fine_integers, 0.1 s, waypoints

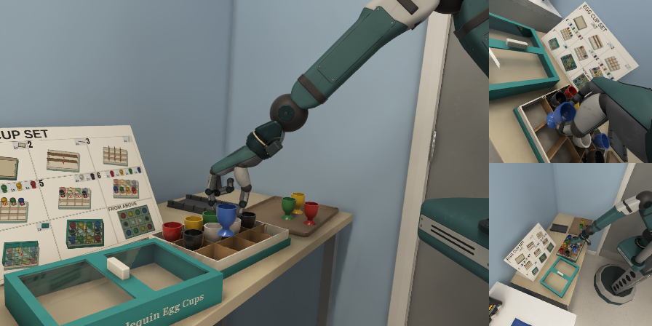R 265 546 126, 0 0 -100, 37 93 0, 23, tips 15 20 124, 15 71 125, 6 46 63. Base. Camera -521 615 354, 98 -13 -16, -12 -99 6
26461,54586,12571,6001,30836,-26,2309,1499,2027,12422,1463,7121,12521,644,4551,6260,0,0,0

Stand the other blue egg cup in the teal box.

23555,56783,12681,5428,30964,-9,724,1604,3363,12158,1642,5736,12231,646,4561,6263,29,1,3
